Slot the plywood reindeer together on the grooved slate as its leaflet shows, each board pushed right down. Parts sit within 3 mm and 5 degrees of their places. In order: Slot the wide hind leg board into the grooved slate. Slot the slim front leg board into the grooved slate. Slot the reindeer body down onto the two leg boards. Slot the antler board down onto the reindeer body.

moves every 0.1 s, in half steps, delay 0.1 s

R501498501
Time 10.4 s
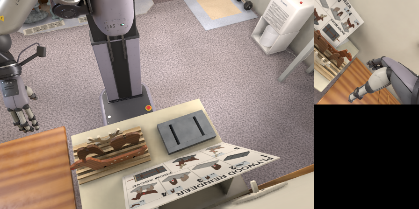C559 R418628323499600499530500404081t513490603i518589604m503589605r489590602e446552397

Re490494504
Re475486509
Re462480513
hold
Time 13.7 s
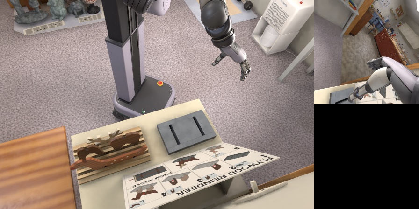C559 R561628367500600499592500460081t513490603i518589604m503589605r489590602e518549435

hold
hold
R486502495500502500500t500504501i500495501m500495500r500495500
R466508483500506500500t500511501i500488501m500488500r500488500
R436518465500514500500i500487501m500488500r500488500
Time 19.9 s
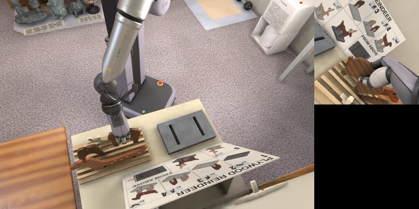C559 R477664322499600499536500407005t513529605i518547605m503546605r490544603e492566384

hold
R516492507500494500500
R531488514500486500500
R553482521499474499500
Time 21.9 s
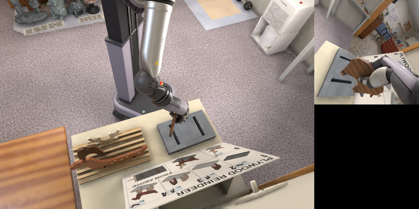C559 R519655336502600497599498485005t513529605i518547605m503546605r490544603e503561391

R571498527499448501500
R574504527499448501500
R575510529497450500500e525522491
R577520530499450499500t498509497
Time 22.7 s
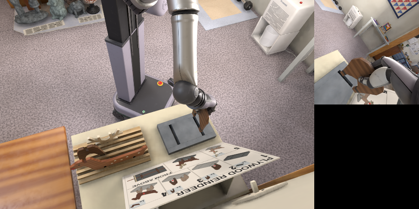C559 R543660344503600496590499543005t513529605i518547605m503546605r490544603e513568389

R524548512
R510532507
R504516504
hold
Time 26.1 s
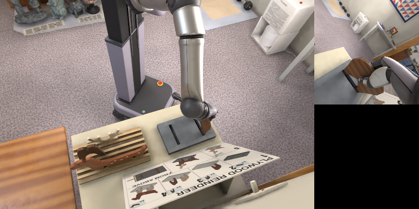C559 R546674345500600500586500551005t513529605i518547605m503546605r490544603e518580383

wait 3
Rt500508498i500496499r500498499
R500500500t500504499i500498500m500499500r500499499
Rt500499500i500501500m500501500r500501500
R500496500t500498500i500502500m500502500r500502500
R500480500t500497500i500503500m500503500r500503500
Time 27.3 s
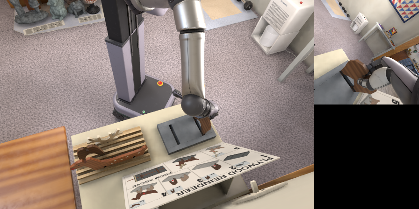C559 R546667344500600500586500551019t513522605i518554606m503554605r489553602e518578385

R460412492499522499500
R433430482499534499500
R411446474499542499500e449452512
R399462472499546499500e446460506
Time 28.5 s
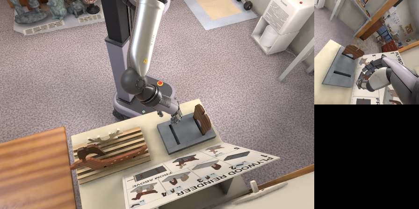C559 R509649333502600497599498486024t513521605i518557606m503558605r490558602e500560390

R415498470497550497500
R415502470497552497500
R413504471499552499500
R413504471499550499500e490512485
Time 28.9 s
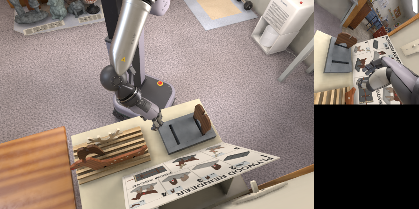C559 R495649328502600495591496459024t513521605i518557606m503558605r490558602e496560389

R412504473497550497500e491514483
R412506473497550497500e484516482
R408508472497550497500
R405508469497550497500
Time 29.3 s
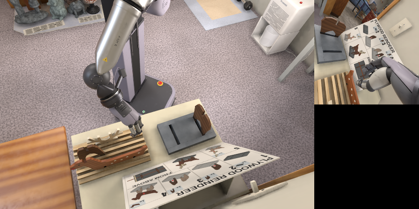C559 R481650323502600494576494435024t513521605i518557606m503558605r490558602e494562387

R399510466497552497500
R392512465499552496500
R385514463499550496500
R381514462499544496500
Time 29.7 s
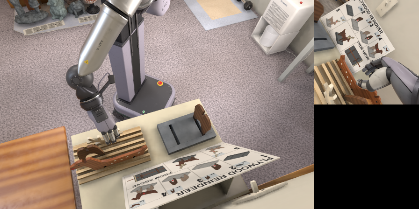C559 R468652318502600492557492418024t513521605i518557606m503558605r490558602e489565383

R385514463499536499500e464554459
R408514472499524499500
R438514481
R465510491
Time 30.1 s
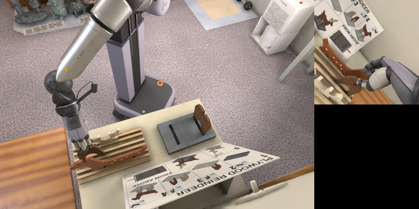C559 R448655312503600492537491408024t513521605i518557606m503558605r490558602e482573378

hold
hold
hold
hold
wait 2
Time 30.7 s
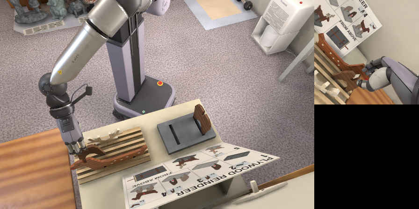C559 R445656311502600491536491407024t513521605i518557606m503558605r490558602e480576376

R503498503
R504498501
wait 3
R503516503500502500500
R504536504
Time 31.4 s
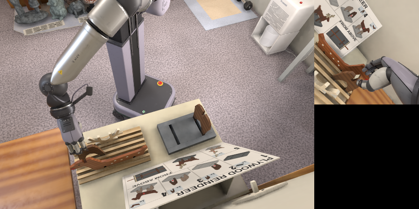C559 R445656311502600491536491407024t513521605i518557606m503558605r490558602e480575376

R506560506
R507576507
R506574506
R504562504t500506500i500494500m500496500r500495500
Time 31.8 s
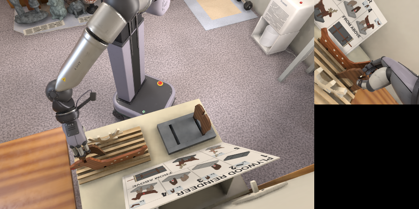C559 R446664311502600491535491407024t513521605i518557606m503558605r490558602e478579374

R504540501i500493500m500495500
R503522500t499506500i500493500m500495500r500494500
Rt499505500i500493499m500495500r500494500
R500502500t500505500i500493499m500495500r500494500
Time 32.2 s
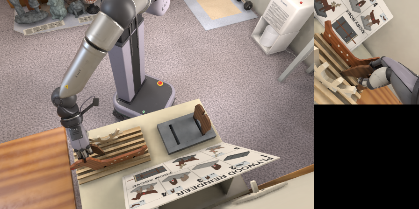C559 R446672311503600491535491407012t513527605i518550606m503553605r490553602e476583373

Rt500505500i500494500m500495500r500494500
R500498500t500501500i500499500m500495500r500494500
Rm500495500r500494500
Rm500495500r500500499
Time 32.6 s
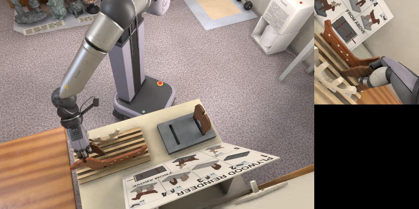C559 R446672311502600491535491407006t512528605i518547606m503548605r489547603e475583373

Rt500508498i499495499m500500499r500498499
R500496500t501513496i499493498m500500499r500498499
R500488500t501514496i499493498r500498499
R500474503m501498499r501497499
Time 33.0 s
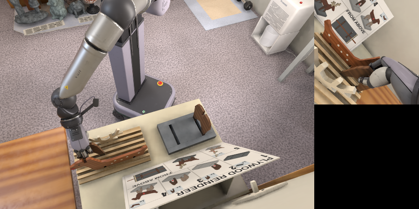C559 R446672311502600491535491407005t513528605i518546606m503547605r489546603e475583373

R501460501
R503450503
R501452501i500493497
R501458501
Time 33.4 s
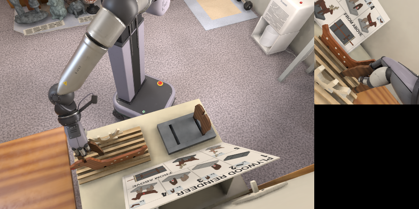C559 R446667311502600491535491407005t513529605i517546606m504547605r490545603e477581374

hold
hold
hold
R501496501
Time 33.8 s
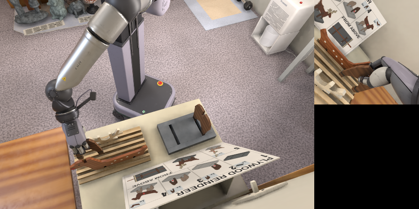C559 R446663311502600491535491407005t513529605i518546606m504546605r490545603e479579374

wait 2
R514486505501494501500
R530474510501486501500e510480510
R553462518500476503500
R572456523501466504500t499511497
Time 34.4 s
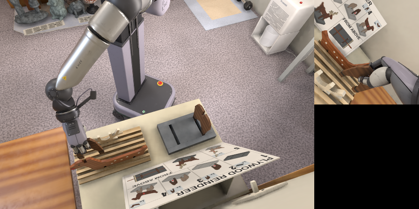C559 R448661311502600492538491408005t513529605i518546606m504546605r490545603e480577375

R584456529501458504500
R588458530503452503500
R588464530503450503500
R585468530503448503500
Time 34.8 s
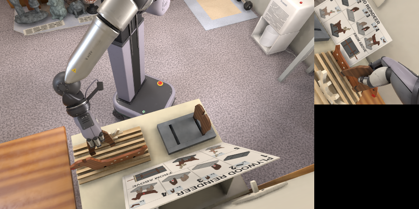C559 R459655315502600493556493418005t513529605i518546606m504546605r490545603e486571379

R584472529504448504500
R582474527504448501500
R580478527504448501500
R578480526504448501500e519490512
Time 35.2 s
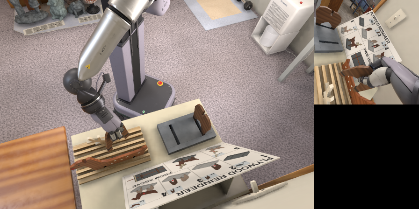C559 R472650319502600495578496437005t513529605i518546606m504546605r490545603e492568381

R578482526503448503500
R578486526503448503500
R580488527504448501500
R580490527504450501500
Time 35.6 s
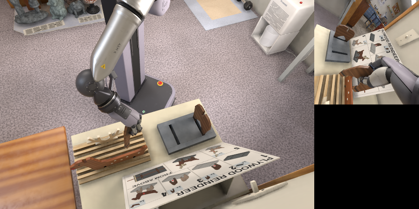C559 R484647323501600497592498462005t513529605i518546606m504546605r490545603e495566383

R578492526503450500500
R580496527503450500500
R582502527504448499500
R585508530504448499500
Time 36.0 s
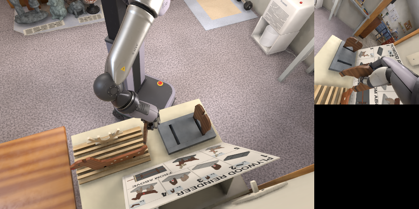C559 R497646327501600500599499489005t513529605i518546606m504546605r490545603e500567384

R587518529504448499500
R587528529504450499500e525524491
R581542526504450499500
R572556523504454499500
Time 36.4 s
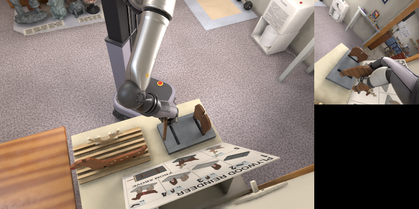C559 R510649331501600502598498518005t513529605i518546606m504546605r490545603e505569384

R557566516503460497500
R540572514501470499500
R524564510501480499500
R513554507
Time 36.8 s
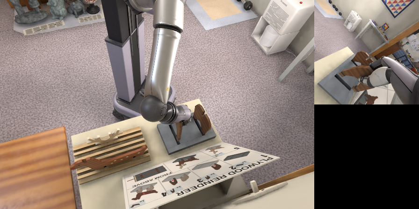C559 R520659333501600505591497540005t513529605i518546606m504546605r490545603e508576380

R506534506
hold
hold
R500500503
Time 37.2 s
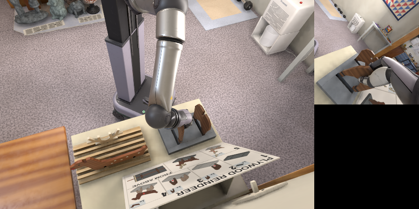C559 R522666334501600505589497545005t513529605i518546606m504546605r490545603e510581378

hold
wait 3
R499502507499502504500
R497504511497502506500
R497506511497502506500
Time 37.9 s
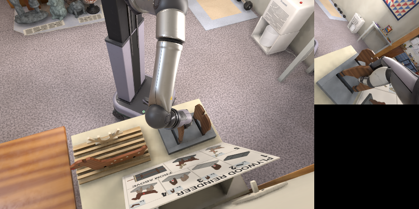C559 R522667334501600505590497544005t513529605i518546606m504546605r490545603e510581378

R499504507499502504500
R499506504
R500508503t500512496i499492497m499498499r500499500
R503508500
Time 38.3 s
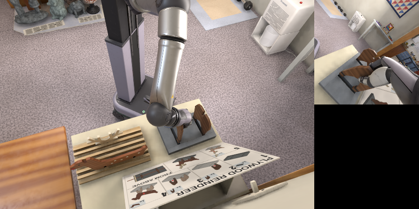C559 R521668335498600504590500543005t513529605i518546606m504546605r490545603e511581379

R503506497
R501506499497500500500
R500508503494500497500
R499508507491500497500
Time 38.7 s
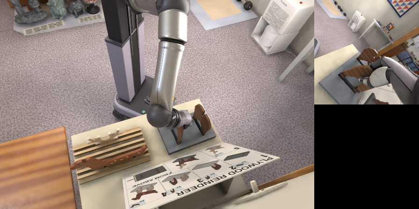C559 R522669334498600504590500543005t513529605i517546606m503546605r489545603e511582379

R500498500500500500500
R500498500501500501500
hold
Rm501499500r500498499
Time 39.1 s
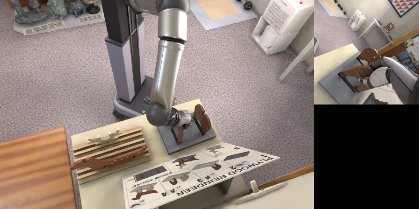C559 R522669335499600503590500543005t512529605i517546606m503546605r489545603e511581379

hold
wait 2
R500498500
R501496499503500500500
R501494499
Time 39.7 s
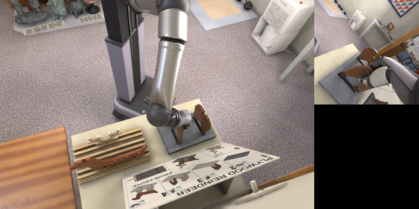C559 R522669334498600503590500543005t512529605i517546606m504547605r489545603e511581379

R500492500504500501500
R500492500504500501500
R500492500506500503500
hold
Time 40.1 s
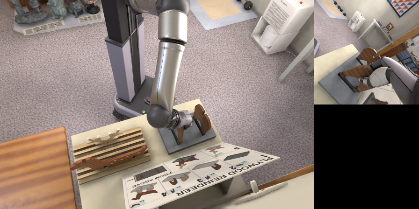C559 R522668334498600505590500543005t512529605i517546606m504547606r489545603e511582378

hold
R501496501
hold
hold
hold
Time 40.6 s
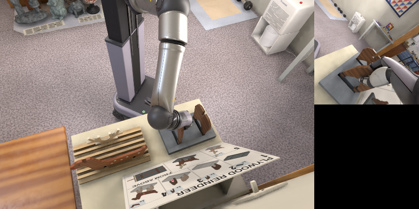C559 R522668334497600507590500543005t512529605i517546606m504547606r489545603e511583378

R499498504
R496498504503500500500
R494498506
hold
R497500503501498501500
R499504504
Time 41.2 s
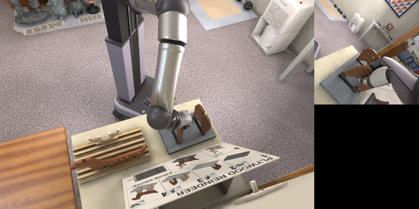C559 R521668334497600508590499543005t512529605i517546606m504547606r489545603e511583378

R500506503
R501506499
R501506499497500500500
R499506501496500499500
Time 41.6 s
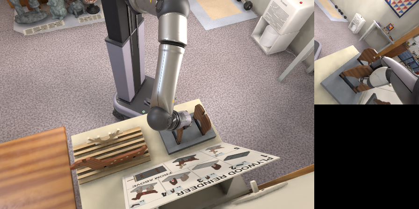C559 R521669334496600508590499544005t512529605i517546606m504547606r489545603e511584378

R499508507493500496500
R499508510491500497500
R499510510491500497500
R497512509
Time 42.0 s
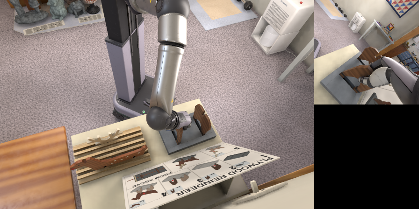C559 R521670334498600506590499544005t512529605i517546606m504547606r489545603e511583378

R499512504
R497514503
R499510501
hold
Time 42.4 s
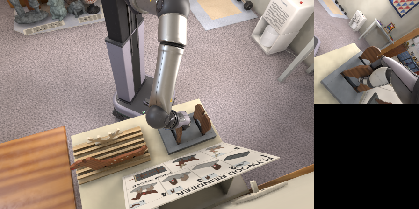C559 R521673335498600503590500544005t512529605i517546606m504547606r489545603e511583378

R500498503
hold
hold
Rt500511497m500498499
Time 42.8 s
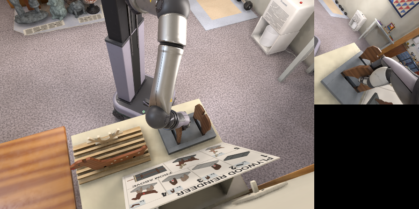C559 R521673335498600503590500544005t512529605i517546606m504547606r489545603e511583378

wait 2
Rt500506498i500495498m500499499r500499500
R500500503t500501500i500499500m500500501r500499500
Rt500499500i500502500m500502500r500501500
R500494503t500498500i500503500m500503500r500503500
R500480503t500497500i500504500m500504500r500505500
R501462501t500494499i500508500m500507500r500510499
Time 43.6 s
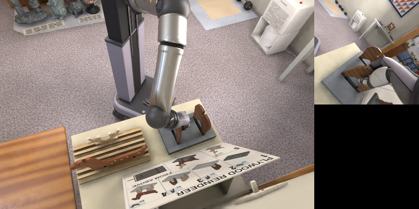C559 R521673335498600503590500544008t512527605i518548606m504548605r489546603e511583378

R503440503t500493499i500510500m500510500r501508499
R503424503500502500500r500508499
R499426501500508500500m500504500r500505500
R493436499500514500500t501499500
